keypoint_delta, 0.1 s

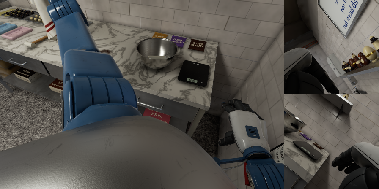R 345 535 321, 13 82 55, 18 -57 80, 136, tips 21 -15 175, 30 149 177, 6 149 178, -18 150 173, -40 147 146. L -647 12 1079, -53 64 56, 43 77 -47, 0, tips 21 -55 178, 25 -75 179, 9 -64 89, -14 -61 79, -31 -59 72. Camera 593, 0 74 67, 100 0 0

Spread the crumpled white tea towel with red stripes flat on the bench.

R500500500t500500500i500500500m500500500r500500500l500500500 L499499497t502481494i502519493m500500501r499500500l501500500
